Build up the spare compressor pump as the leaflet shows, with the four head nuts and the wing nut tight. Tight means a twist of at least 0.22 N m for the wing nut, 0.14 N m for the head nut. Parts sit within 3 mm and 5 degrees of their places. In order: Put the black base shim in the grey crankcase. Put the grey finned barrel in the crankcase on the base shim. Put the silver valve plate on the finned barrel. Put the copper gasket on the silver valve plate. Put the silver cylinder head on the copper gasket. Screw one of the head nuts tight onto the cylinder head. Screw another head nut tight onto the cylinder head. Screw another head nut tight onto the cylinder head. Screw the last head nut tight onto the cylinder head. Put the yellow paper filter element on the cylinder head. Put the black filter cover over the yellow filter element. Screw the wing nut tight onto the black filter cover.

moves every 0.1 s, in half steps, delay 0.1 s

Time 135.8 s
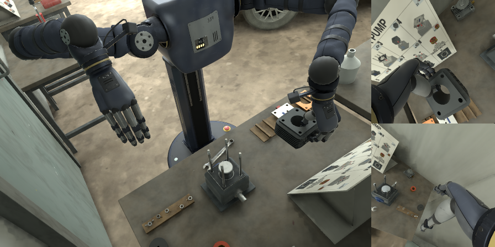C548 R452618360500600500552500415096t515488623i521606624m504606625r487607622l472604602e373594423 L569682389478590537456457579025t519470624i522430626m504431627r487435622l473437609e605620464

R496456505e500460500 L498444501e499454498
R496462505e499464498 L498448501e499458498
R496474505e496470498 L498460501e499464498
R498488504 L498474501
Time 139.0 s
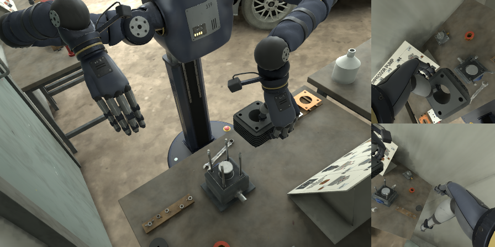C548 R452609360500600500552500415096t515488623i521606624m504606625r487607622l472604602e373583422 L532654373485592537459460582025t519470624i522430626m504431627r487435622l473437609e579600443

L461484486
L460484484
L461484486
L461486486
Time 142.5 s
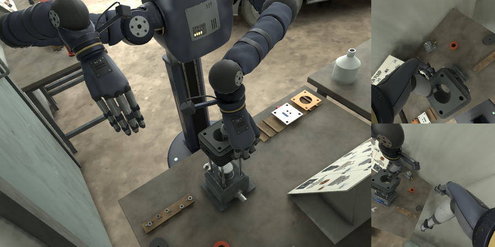C548 R451609360500600500552500415096t515488623i521606624m504606625r487607622l472604602e373583422 L507656362486591538461460583025t520470624i522429626m504431627r487436622l473437609e550603433

hold
L501488504505502504500
hold
hold
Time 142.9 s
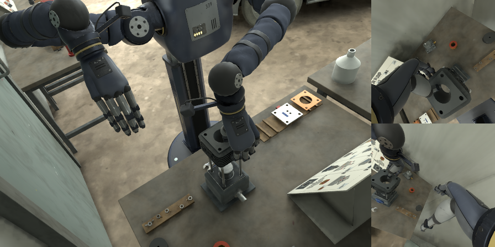C548 R451609360500600500552500415096t515488623i521606624m504606625r487607622l472604602e373583422 L508657362488591539462459583025t520470624i522429626m504431627r487436622l473437609e549603432

L501484504504500502500
hold
hold
hold
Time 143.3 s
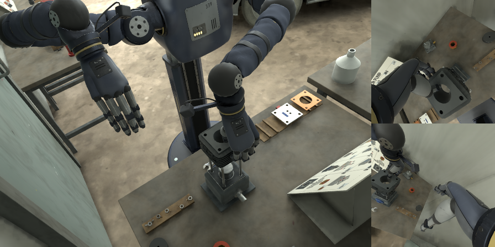C548 R451609360500600500552500415096t515488623i521606624m504606625r487607622l472604602e373583422 L508657362489591539462460583025t520470624i522429626m504431627r487436622l473437609e549603432

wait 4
L503484505
L503484505505502504500
hold
L502486503
hold
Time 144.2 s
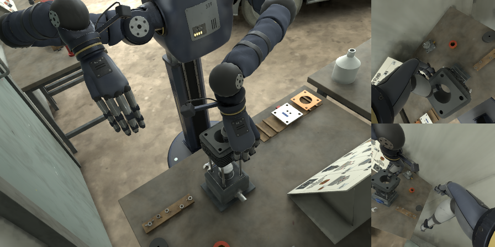C548 R451609360500600500552500415096t515488623i521606624m504606625r487607622l472604602e373583422 L508657362489591540463459584025t520470624i522429626m504431627r487436621l473437609e549604432

L502488506
L500492507
L502494506e494492502
L502492503
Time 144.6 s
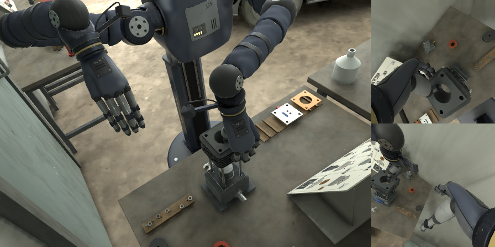C548 R451609360500600500552500415096t515488623i521606624m504606625r487607622l472604602e373583422 L508659362489591540463459584025t520470624i522429626m504431627r487436621l473437609e549604432

L502488503
L502488503
L503494505
L502496506
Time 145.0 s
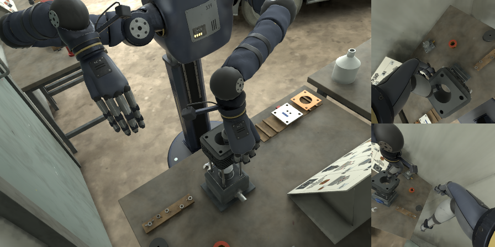C548 R451609360500600500552500415096t515488623i521606624m504606625r487607622l472604602e373583422 L508660362489591540463459584025t520470624i522429626m504431627r487436621l473437609e549604432

L502496506
L502496506
L502496506
L501494504
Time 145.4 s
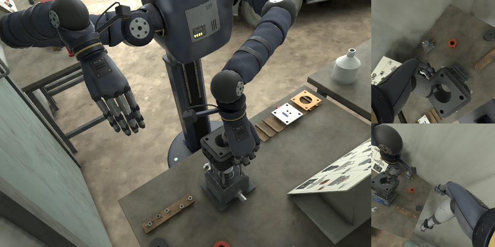C548 R451609359500600500552500415096t515488623i521606624m504606625r487607622l472604602e373583422 L508663362489591540463459584025t520470624i522429626m504431627r487437621l473437609e550605432

L502488503
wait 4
L503484505
hold
hold
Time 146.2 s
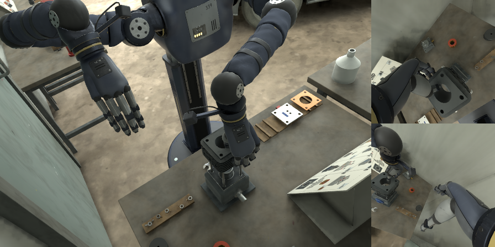C548 R451609360500600500552500415096t515488623i521606624m504606625r487607622l472604602e373583422 L508664362489591540463459584025t520470624i522429626m504431627r487437621l473437609e550606432

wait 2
R500498507 L503486505
R500502507 L503488505
L503490505
R501502504e500506500 L502492503e496504501
R501504504e501508502 L503492505e496506501
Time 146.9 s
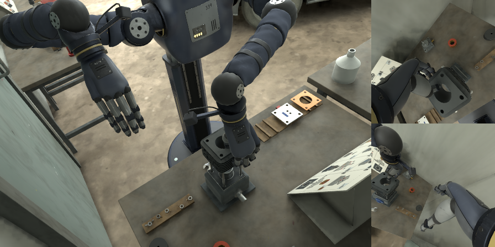C548 R451610360500600500552500415096t515488623i521606624m504606625r487607622l472604602e373584422 L508664362489591540463459584025t520470624i522429626m504431627r487437621l473437609e550606432

R500506507 L503492505
R500504507e500510500 L503492505e496506501
R500506507 L503494505
R502506506e500510500 L503494505e496508501
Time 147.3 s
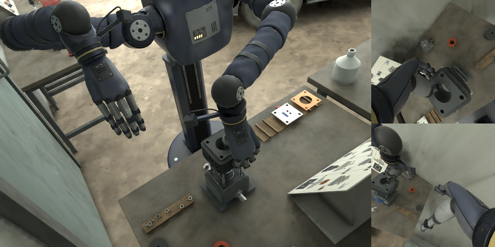C548 R451612359500600500552500415096t515488623i521606624m504606625r487607622l472604602e373586422 L508666362489591540463459584025t520470624i522429626m504431627r487437621l473437609e550608432

R502506506 L503494505
R502506506e501508502 L503494505e497506499
R500506507 L503494505
R500504507e500510500 L503494505e497506499
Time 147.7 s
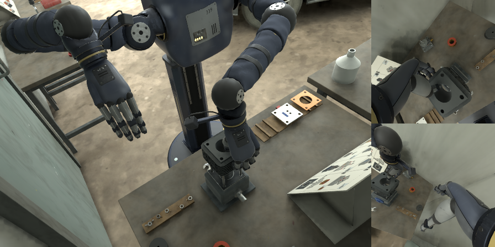C548 R451614359500600500552500415096t515488623i521606624m504606625r487607622l472604602e373588422 L508668362489591540463459584025t520470624i522429626m504431627r487437621l473437609e550610432

R502504506e500508500 L503492505e497506499
R502504506 L503492505
R500502507e500506500 L503492505e497504499
R500502507e500508500 L503490505e497502499
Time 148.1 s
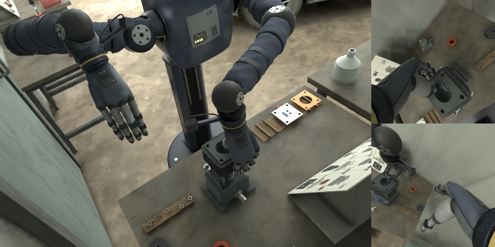C548 R451616359500600500552500415096t515488623i521606624m504606625r487607622l472604602e373589422 L508670362489591540463459584025t520470624i522429626m504431627r487437621l473437609e550612432

L503490505
R502498506
hold
hold
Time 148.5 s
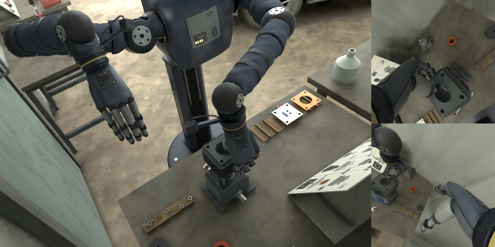C548 R451617359500600500552500415096t515488623i521606624m504606625r487607622l472604602e373590422 L508671362489591540463459584025t521470624i522429626m504431627r487437621l473437609e550613432

hold
L503488505
L503492505e498510501
L503496505
L502496503
Re500502500 L502496503e499516498
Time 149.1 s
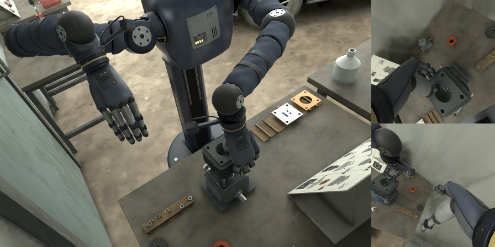C548 R451617359500600500552500415096t515488623i521606624m504606625r487607622l472604602e373591422 L508672362489591540463459584025t521470624i522429626m504431627r487437621l473437609e550615432

L502496503504500502500
L502498503
L502496506
R500498507 L502496506
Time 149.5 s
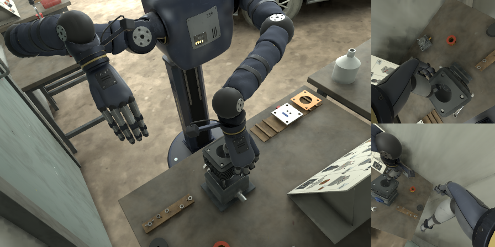C548 R451617359500600500552500415096t515488623i521606624m504606625r487607622l472604602e373591422 L508675362489591540463459583025t521470624i522429626m504431627r487437621l473437609e549618432

L501496504
L501498504
L501498504
L501496504
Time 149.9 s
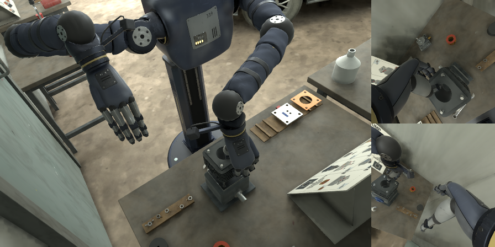C548 R451617360500600500552500415096t515488623i521606624m504606625r487607622l472604602e373591422 L508677362489591540463459583025t521470624i522429626m504431627r487437621l473437609e549620432

L501496504
L501496504
L502494503
L502494503
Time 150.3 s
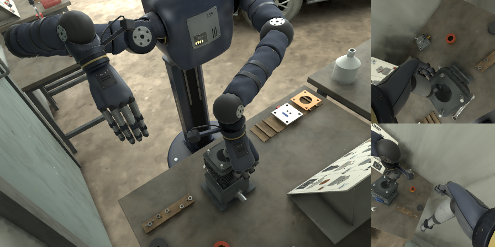C548 R451617360500600500552500415096t515488623i521606624m504606625r487607622l472604602e373591422 L508680362489591540463459583025t521470624i522429626m504431627r487437621l473437609e549621432

L501496504
L501496504
L499496503
L501496502
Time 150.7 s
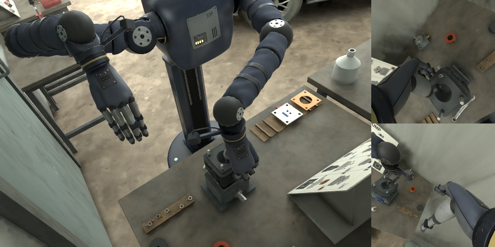C548 R451617360500600500552500415096t515488623i521606624m504606625r487607622l472604602e373591422 L508682362489591540463459583025t521470624i522429626m504431627r487437621l473437609e549622432

L501496502
L502494503
L502496503
L502496503
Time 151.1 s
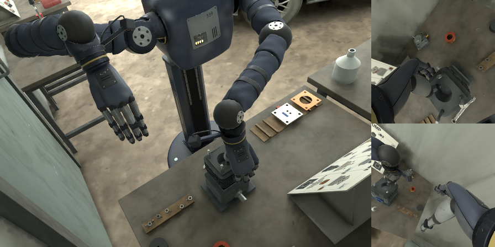C548 R451617360500600500552500415096t515488623i521606624m504606625r487607622l472604602e373591422 L508685362489591540463459583025t520470624i522429626m504431627r487437621l473437609e549624432

L502496503
L502494503
L502494503
L502498506
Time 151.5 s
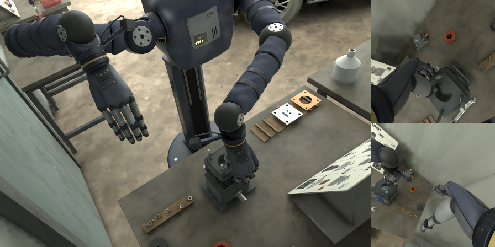C548 R451617360500600500552500415096t515488623i521606624m504606625r487607622l472604602e373591422 L508687362489591540463459583025t521470624i522429626m504431627r487437621l473437609e549625432

L503502505
L501486502
L502486503
hold
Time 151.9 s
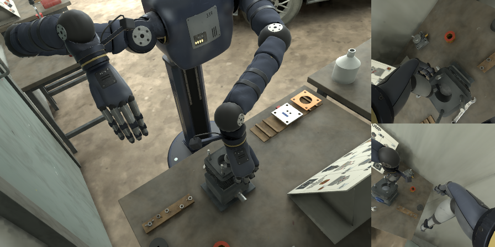C548 R451617360500600500552500415096t515488623i521606624m504606625r487607622l472604602e373591422 L508687362489591540463459583025t521470624i522429626m504431626r487437621l473437609e548625432

Lt501460478i498529489m500518493r501504499l500503500
hold
hold
L501486502
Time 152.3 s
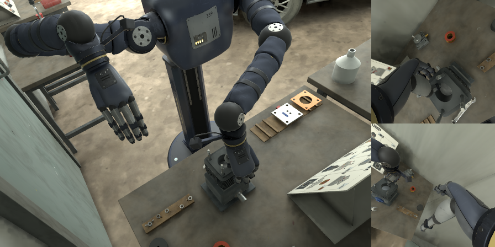C548 R451617360500600500552500415096t515488623i521606624m504606625r487607622l472604602e373591422 L509686362489591540463459583022t521469624i523431626m503432626r488438621l473440609e548625432

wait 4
L501486502
hold
hold
hold
L501498504500500500500t499474490i497518495m501510497r500503499
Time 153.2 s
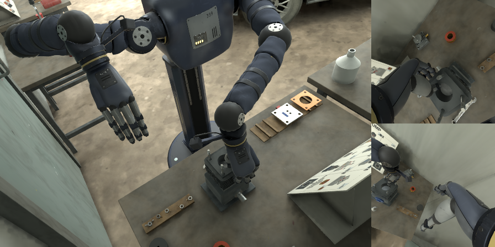C548 R451617360500600500552500415096t515488623i521606624m504606625r487607622l472604602e373591422 L509686362489591540463459583021t521468624i524432626m503433626r488439621l473440609e548625432

Lt500495499i499503500m500502500r500501500
Lt500501500i500498500m500498500r500498500l500499500
Lt500503500i501497500m500497500r500497500l500497500
Lt500504499i501496499m500496499r500496500l500496500
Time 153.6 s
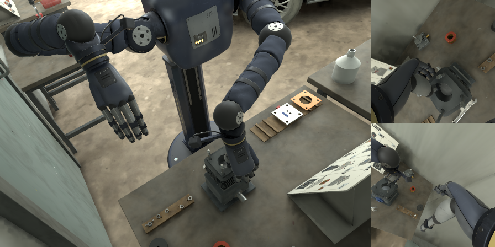C548 R451616360500600500552500415096t515488623i521606624m504606625r487607622l472604602e373591422 L509686362490592539463460584023t521469624i524431627m503432627r488438621l473440609e549625432

Lt499508500i500495500m500494500r500493500l500491500
Lt496511500i498494499m501493499r500490500l499486500
Lt495508500i497497499m501497499l500488500
Lt496504500i498500499r500495500l500493500
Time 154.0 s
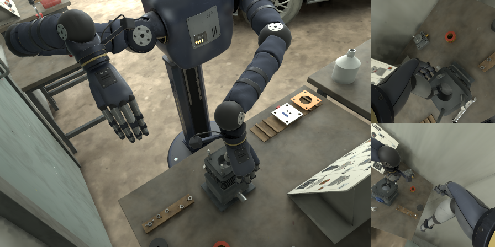C548 R451616360500600500552500415096t515488623i521606624m504606625r487607622l472604602e373591422 L509686362489591540463459583037t520478624i524425626m503426626r488430621l473430609e548625432

L500500500i499501500
Lt499500500
Lt499500500
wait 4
L501500497
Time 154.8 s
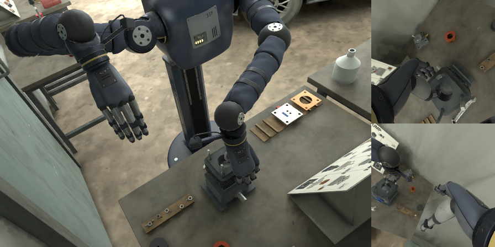C548 R451616360500600500552500415096t515488623i521606624m504606625r487607622l472604602e373591422 L509686362489591540463459583042t515482624i521425625m504425625r488425621l473423609e548625432

L499502496
hold
hold
L502500499
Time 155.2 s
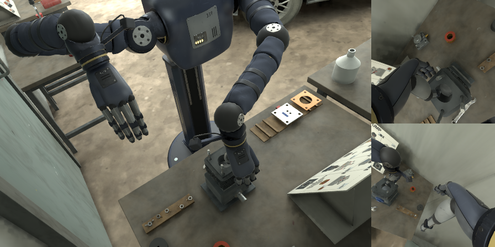C548 R451616360500600500552500415096t515488623i521606624m504606625r487607622l472604602e373591422 L508686362489591540463459583042t515482624i521425625m504425625r488425621l473423609e547625432

hold
hold
L498494504
L497484507
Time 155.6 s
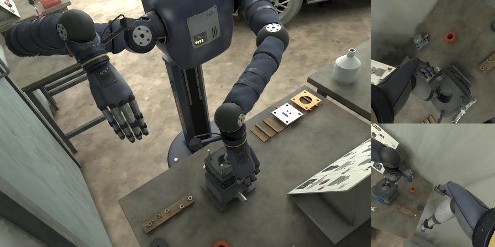C548 R451616360500600500552500415096t515488623i521606624m504606625r487607622l472604602e373591422 L508686362489591540463459583042t515482624i521425625m504425625r488425621l473423609e547625432

L501470504
L501460502
L501450502
L499442503
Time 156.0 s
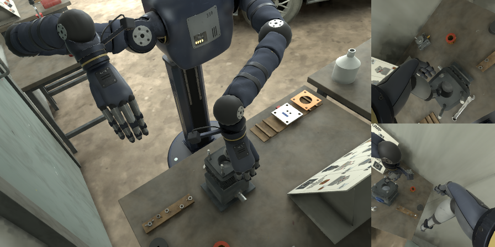C548 R451616360500600500552500415096t515488623i521606624m504606625r487607622l472604602e373591422 L508679362489591540463459583042t515482624i521425625m504425625r488425621l473423609e548622432

L498440504
L500442507498502501500
L510454515496508501500e537470508
L520468525493512500500
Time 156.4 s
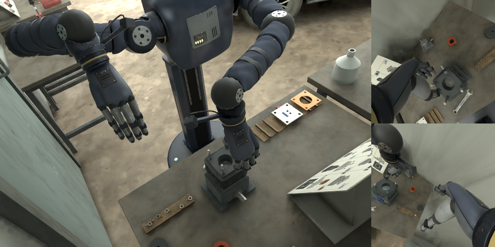C548 R451616360500600500552500415096t515488623i521606624m504606625r487607622l472604602e373591422 L508667363489591539464460584042t515482624i521425625m504425625r488425621l473423609e550616432

L529482536491518501500
L535494544490524502500
L539500546487526502500
L539502546487526502500
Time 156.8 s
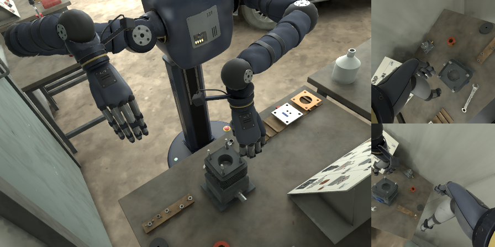C548 R451616360500600500552500415096t515488623i521606624m504606625r487607622l472604602e373591422 L515664371494594533478467592042t515482624i521425625m504425625r488425621l473423609e566613436

L538502544487526502500
L536502545488526501500e574502544
L537502547488524501500
L539502549488524501500
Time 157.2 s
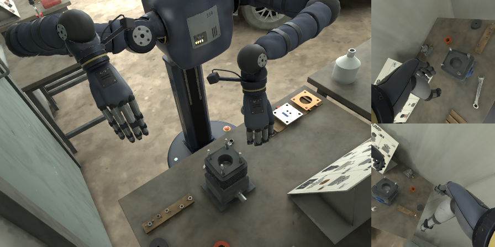C548 R451617360500600500552500415096t515488623i521606624m504606625r487607622l472604602e373591422 L524665381499597523497477597042t515482624i521425625m504425625r488425621l473423609e584615445

L534500542488522501500
L528500534491518501500
L520502522494514502500
L515504514496510501500
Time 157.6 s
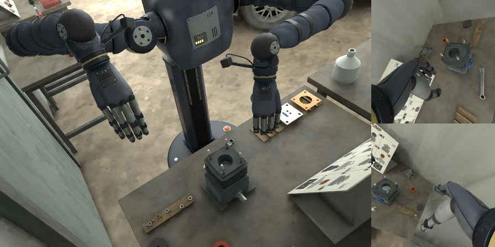C548 R451616360500600500552500415096t515488623i521606624m504606625r487607622l472604602e373591422 L531665389502599515512485598042t515482624i521425625m504425625r488425621l473423609e596617455

hold
hold
hold
hold
hold
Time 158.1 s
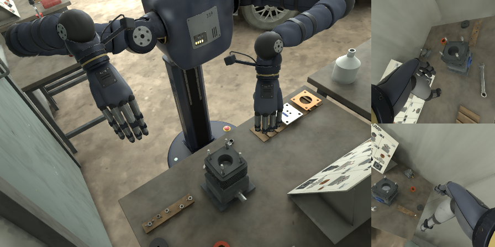C548 R451616360500600500552500415096t515488623i521606624m504606625r487607622l472604602e373591422 L532665390502599513515486598042t515482624i521425625m504425625r488425621l473423609e599618457

L504504509500504500500t500509500i500491500m500491500r500490500l500491500
L510510518498508501500t500517500i500483500m500483500r500483500l500486499
L518518529497512502500t500524500i500477500m500476500r500478501l500482496
L525524539497518502500t500520500i499482500m500481500r500483500l500486495e534512542
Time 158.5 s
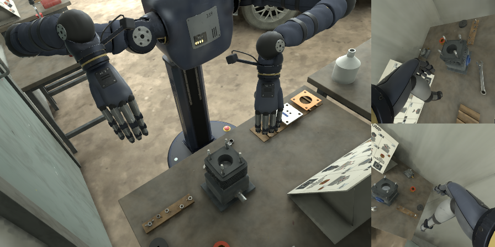C548 R451616360500600500552500415096t515488623i521606624m504606625r487607622l472604602e373591422 L533667392502599512519487597067t515494624i522411626m504412625r488412622l473411609e601618459

L532530546497522502500m500489500r500489500
L535534551497526502500i500497499r500494499
L536540555497526502500i500499500
L534542557495526503500l500499500
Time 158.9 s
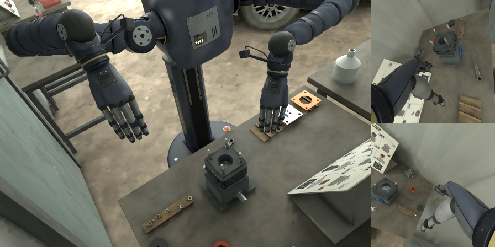C548 R451616360500600500552500415096t515488623i521606624m504606625r487607622l472604602e373591422 L540674403502600509536491593096t515510624i521398625m504397625r488396622l473400604e609623470

L536542555495528503500
L540540555495528503500l500499500
L542536556495526503500l499498499
L540534558497526502500
